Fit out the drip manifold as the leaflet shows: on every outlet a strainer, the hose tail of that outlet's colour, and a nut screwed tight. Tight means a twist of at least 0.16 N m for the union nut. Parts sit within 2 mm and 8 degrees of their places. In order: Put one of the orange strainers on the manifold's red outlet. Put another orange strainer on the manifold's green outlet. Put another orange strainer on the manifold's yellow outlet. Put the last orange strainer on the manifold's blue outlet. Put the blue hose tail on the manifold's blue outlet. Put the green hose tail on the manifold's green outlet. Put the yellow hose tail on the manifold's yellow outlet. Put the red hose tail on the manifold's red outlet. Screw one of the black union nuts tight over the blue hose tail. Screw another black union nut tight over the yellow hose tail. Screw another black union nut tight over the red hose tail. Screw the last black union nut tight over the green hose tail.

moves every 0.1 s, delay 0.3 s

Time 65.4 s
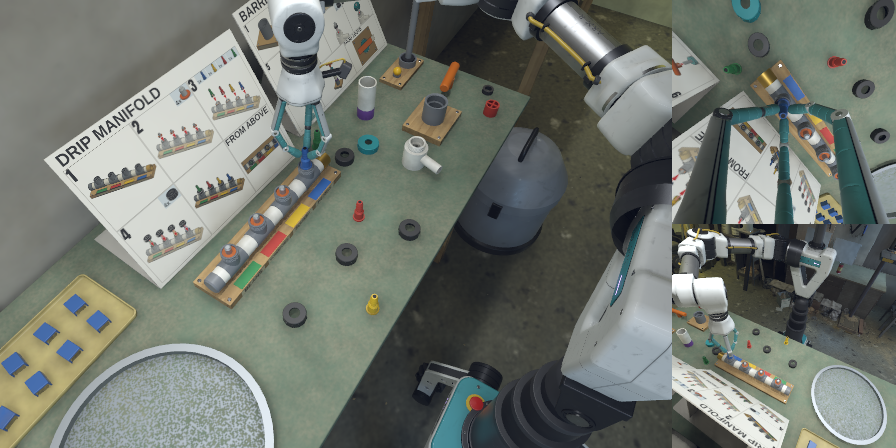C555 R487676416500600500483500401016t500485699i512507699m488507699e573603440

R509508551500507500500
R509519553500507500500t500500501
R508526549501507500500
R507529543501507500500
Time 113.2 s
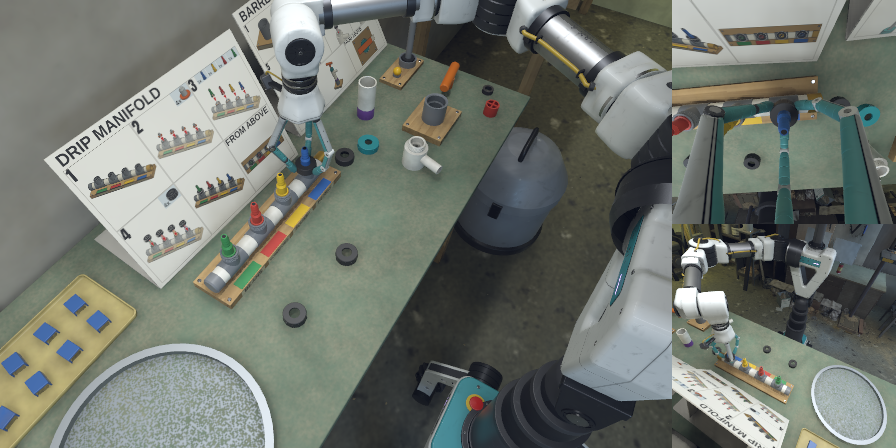C555 R487687416500600500596500528036t500476699i522512699m479513699e573611440

R500498498500573500500e501497500
R500498498500573500500
R500498498500573500500i480493494
R500498498500573500500
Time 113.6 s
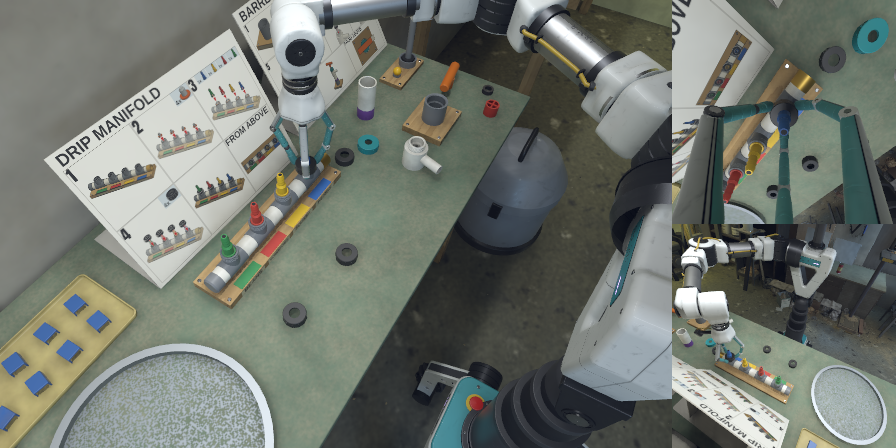C555 R487687417500600500585500447036t500476699i522512699m479513700e573610440

R500498498500573500500
R500498498501573500500
R500498498501573500500
R500498498501573500500
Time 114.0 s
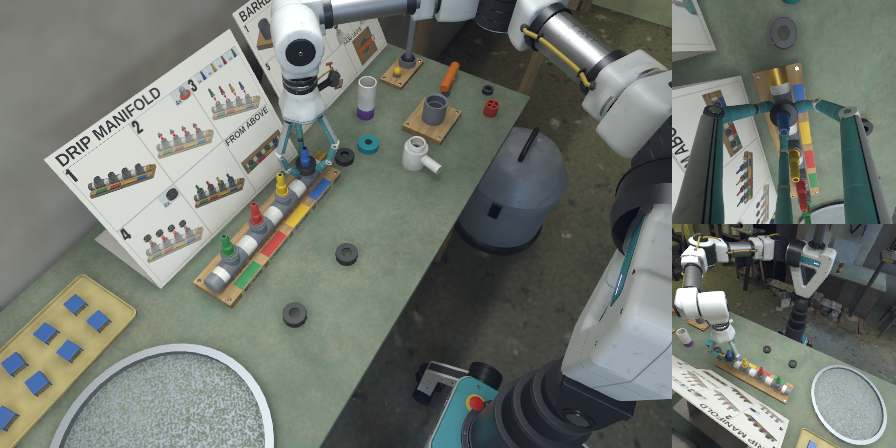C555 R487687416500600500527500404036t500476699i521512699m478512699e572609440

R500498498500570500500e500497500
R500498498500550500500
R500498499500527500500
R500498499500510500500
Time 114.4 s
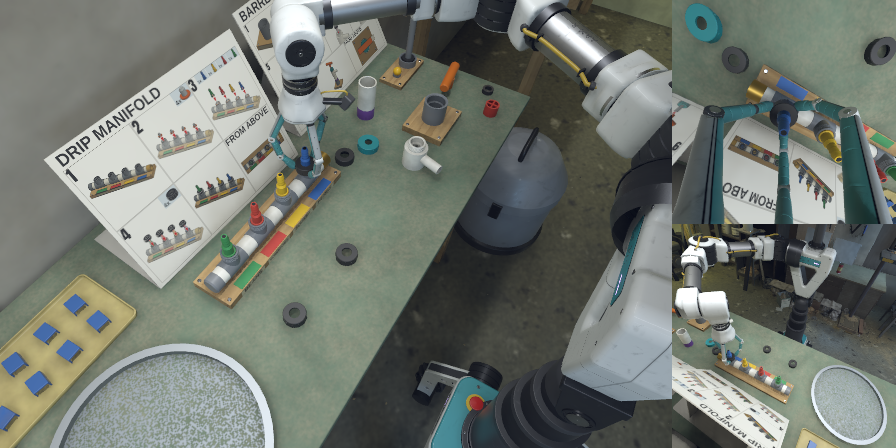C555 R487688416500600500446500416036t500476699i521512699m478512700e572609440

hold
hold
Ri482492495m519490494
Rt500507498i491496497m510495497
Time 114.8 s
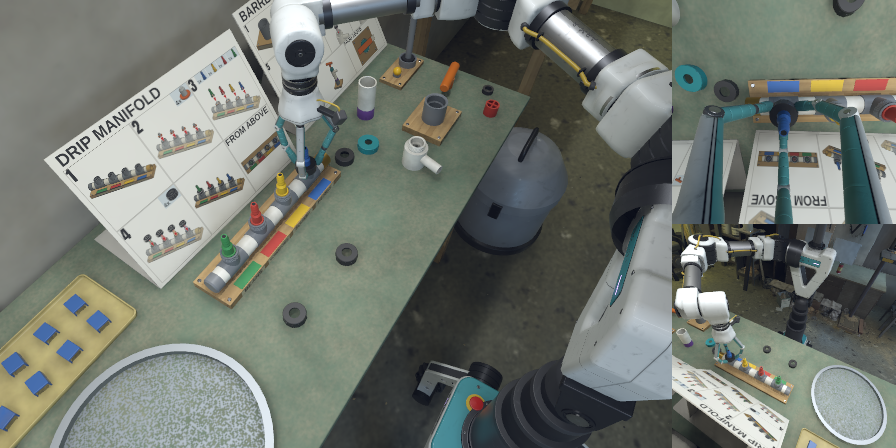C555 R487688416501600500410500456036t500475699i520512699m478512700e572608440

R500498498500498500500t500499500i499500500m500499500
R500498498500492500500i501501500m499500500
R500498498500483500500t500499500i501501500m499501500
R500498499500469500500t500499500i502501500m499501500
R500498499500452500500t500498500i502501500m498502500
R501499499500438500500t500497500i502501500
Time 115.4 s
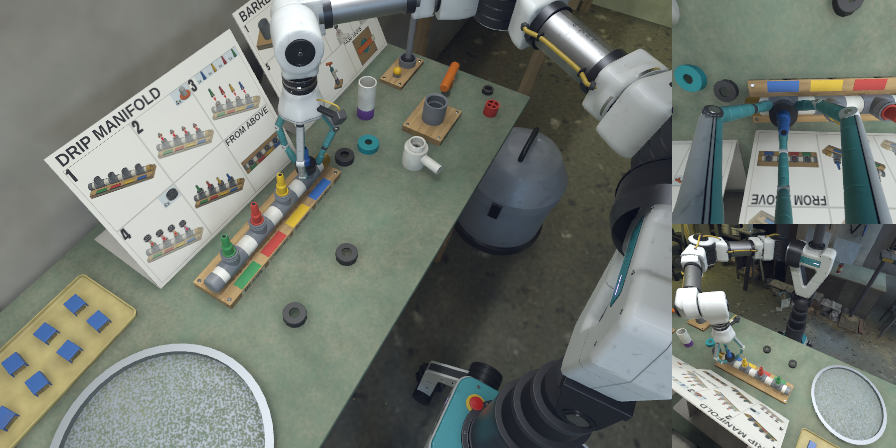C555 R487687416500600500410500456039t500474699i522512699m477512700e572608440

R501499499500431500500m498501500
R501499499500429500500t500499500i502501500m499501500
R500499499500428501500i502501500e500500500
R500499498500428501500
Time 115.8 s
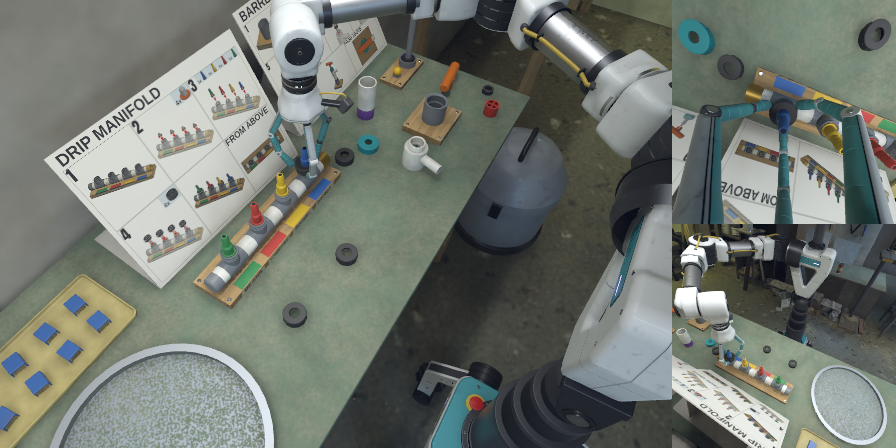C555 R487687416500600500434500425044t500471699i524514700m475514700e572609440

R500499498500428501500
R501499498501428500500
R501499499501428500500
R500498499500428500500
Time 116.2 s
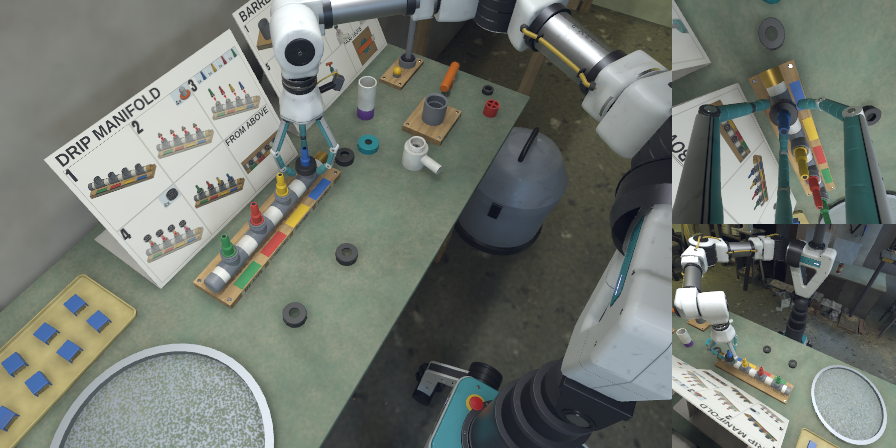C555 R487687416500600499510499401048t500470699i526515700m473515700e572609440

R500498499500428500500
R501499499500428500500
R501499498500428500500
R501499498500428500500
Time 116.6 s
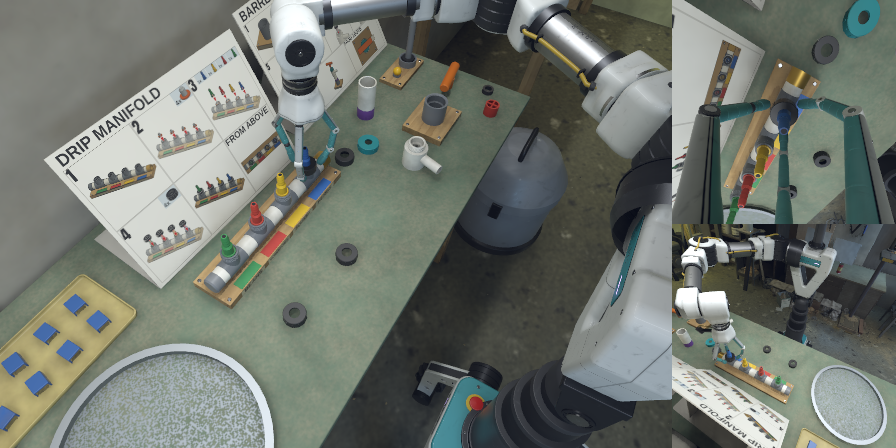C555 R487687416500600500586500450048t500470699i526515700m473515700e572610440

R500498499500428500500e500500500
R500499499500428500500
R500498499500428500500
R501499498500428500500
